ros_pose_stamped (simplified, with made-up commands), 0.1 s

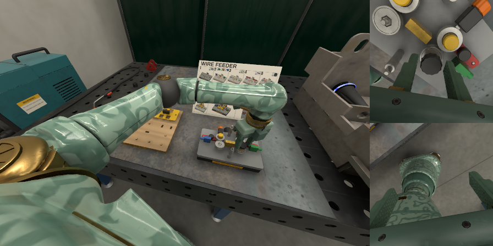R 335 -195 333, 0 0 -100, 0 -100 0, 110. L 513 26 102, 0 0 -100, 77 -64 0, 40. Base. Head 35 44. Camera 146 47 496, 59 41 -70, 57 -82 0
right_pose: {position: {x: 0.3347, y: -0.1949, z: 0.3325}, orientation: {x: -1.000, y: 0.000, z: 0.001, w: 0.000}}
right_gripper: {position: 0.1100}
left_pose: {position: {x: 0.5128, y: 0.0258, z: 0.1023}, orientation: {x: -0.905, y: -0.426, z: -0.001, w: 0.001}}
left_gripper: {position: 0.0402}
base: {forward: 0.0000, left: 0.0000, turn_left: 0.000}
head: {pan: 0.611, tilt: 0.769}

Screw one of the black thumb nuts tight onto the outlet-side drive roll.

right_pose: {position: {x: 0.3347, y: -0.1950, z: 0.3326}, orientation: {x: -1.000, y: 0.000, z: 0.000, w: 0.000}}
left_pose: {position: {x: 0.5130, y: 0.0259, z: 0.1025}, orientation: {x: -0.780, y: -0.625, z: 0.000, w: 0.001}}
base: {forward: 0.0001, left: 0.0000, turn_left: 0.000}
